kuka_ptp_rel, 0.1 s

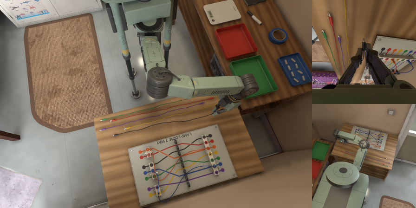R joints 14 114 -96 99 -76 97 -17, 664 231 94, 11 -30 -95, 98 17 6, 7. Torso joints 593. Base. Camera 851 -136 1038, -31 8 -95, 26 96 0

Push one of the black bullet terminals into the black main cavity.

PTP_REL {A1 -1.30, A2 0.59, A3 -1.85, A4 -0.98, A5 -1.82, A6 1.55, A7 -2.59}
GRIP(0.0)
